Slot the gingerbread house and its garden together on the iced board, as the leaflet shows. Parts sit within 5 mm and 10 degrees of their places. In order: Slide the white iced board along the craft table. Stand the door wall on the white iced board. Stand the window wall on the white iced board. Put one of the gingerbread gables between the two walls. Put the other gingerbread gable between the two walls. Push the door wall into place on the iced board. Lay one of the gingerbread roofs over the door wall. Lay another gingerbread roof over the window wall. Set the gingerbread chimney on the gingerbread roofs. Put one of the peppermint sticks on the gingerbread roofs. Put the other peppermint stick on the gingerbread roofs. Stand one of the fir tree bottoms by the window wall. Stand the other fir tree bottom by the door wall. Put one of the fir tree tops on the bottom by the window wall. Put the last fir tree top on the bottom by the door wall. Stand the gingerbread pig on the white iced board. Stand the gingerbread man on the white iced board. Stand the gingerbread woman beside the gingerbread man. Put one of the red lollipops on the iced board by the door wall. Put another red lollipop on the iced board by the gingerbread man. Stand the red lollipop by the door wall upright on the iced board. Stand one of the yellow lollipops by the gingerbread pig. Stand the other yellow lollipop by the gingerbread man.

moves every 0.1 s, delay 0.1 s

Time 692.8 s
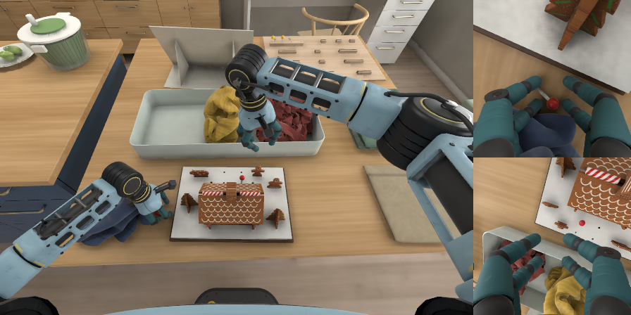C555 R520614347521598499408520466028t519478631i519522631m481522631r481478631e571561303 L440665316513599502540496408027t519522631i519478631m481478631r481522631e396600248 E500555

R524476484496477503500
R524477482496477503500e532486491
R524478480496477503500e533482489
R524479480497477503500e532481488
R523480480497478504500
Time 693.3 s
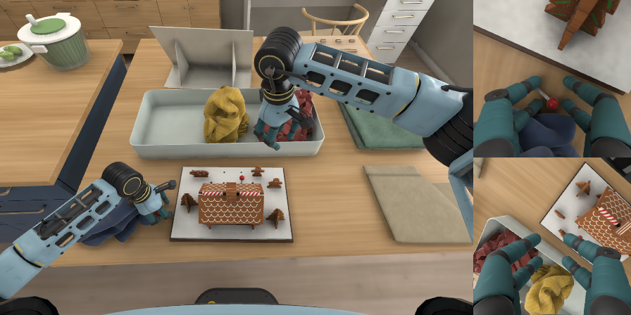C555 R529604341516599502424514437028t519478631i519522631m481522631r481478631e585556300 L440665316513599502540496408027t519522631i519478631m481478631r481522631e396600248 E500555

R522481480497478504500
R522481480496477504500
R523481479496477503500
R523481479497477503500
R523481480497477503500
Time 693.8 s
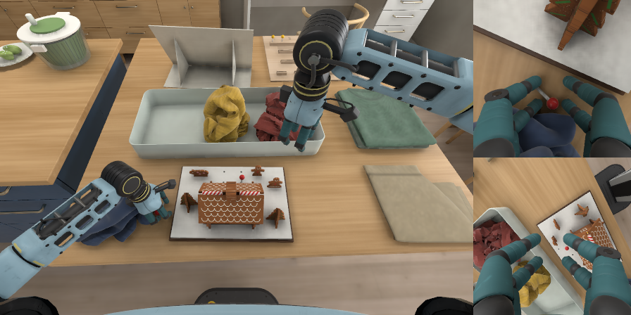C555 R537595334510599503448508415028t519478631i519522631m481522631r481478631e598551293 L440664316513599502540496408027t519522631i519478631m481478631r481522631e395600248 E500555

R522481481497477503500
R521481480497477503500 L500500499
R520481480496477503500
R521482480496477503500
R520483482497478503500
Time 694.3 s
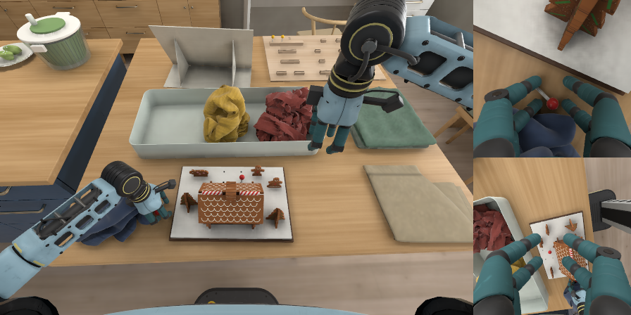C555 R545587326505600502478503402028t519478631i519522631m481522631r481478631e608549284 L440664316513599502540496408027t519522631i519478631m481478631r481522631e395600248 E500555

R515488487498484503500
R508493493
hold
hold
hold
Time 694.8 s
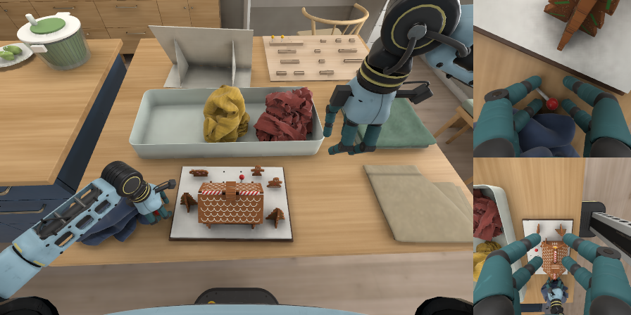C555 R550583322501600500499500400028t519478631i519522631m481522631r481478631e613548279 L440664316513599502540496408027t519522631i519478631m481478631r481522631e395600248 E500555

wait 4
R499500499 L499500499
hold
hold
hold
Lt500495500i500505500m500505500r500495500
Lm500510500
Lt500495500i500505500m500505500
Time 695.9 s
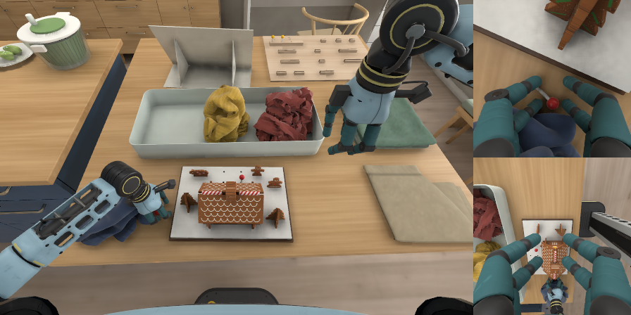C555 R550583322501600499499499400028t519478631i519522631m481522631r481478631e613548279 L440664316513599502540496408025t519521631i519479631m481479631r481521631e395600248 E500555

Lt500495500i500505500m500505500r500495500
Lt500495500i500505500m500503500r500495500
hold
Lt500499499i500503499m500503499r500497499
Lt500497498i500506497m500508497r500492497
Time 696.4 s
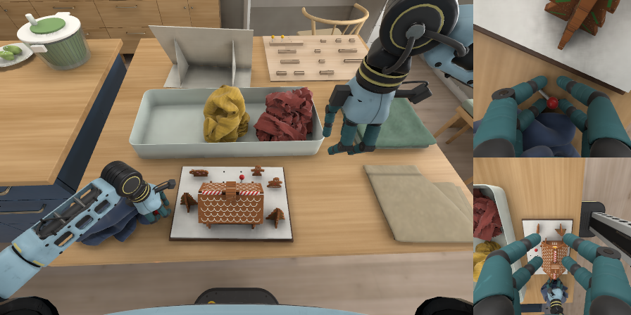C555 R550583322501600499499500400028t519478631i519522631m481522631r481478631e613548279 L440664316513599502540496408010t519513631i519486631m481485631r481516631e395600248 E500555

Lt500496498i500508497m500510496r500490496
L500498499t500495498i500508497m500511496r500489496
L500496499i500505498
L501491499
L502487498
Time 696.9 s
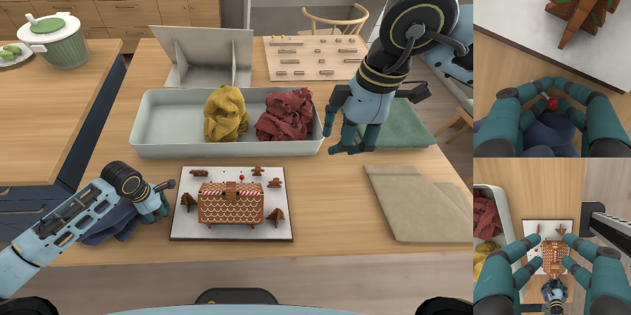C555 R550583322501600499499499400028t519478631i519522631m481522631r481478631e613548279 L440664316513599502540496408000t519508629i519494628m481486631r481515631e395600248 E500555

L502489499t500499500
hold
hold
L500499499
hold
